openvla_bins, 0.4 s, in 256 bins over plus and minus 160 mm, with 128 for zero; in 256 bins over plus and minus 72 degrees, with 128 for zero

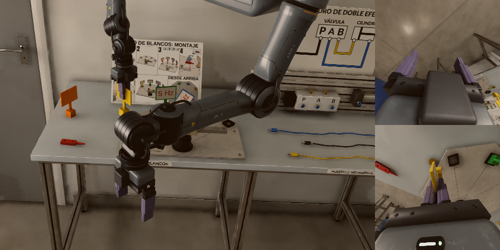R -254 -120 1613, -7 85 52, 73 -31 61, 9. L -129 189 977, -7 85 53, -67 -43 61, 94. Base. Camera 925, 7 -85 -53

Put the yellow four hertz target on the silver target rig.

140 120 147 124 180 160 11 128 128 128 128 128 128 255 128 128 128
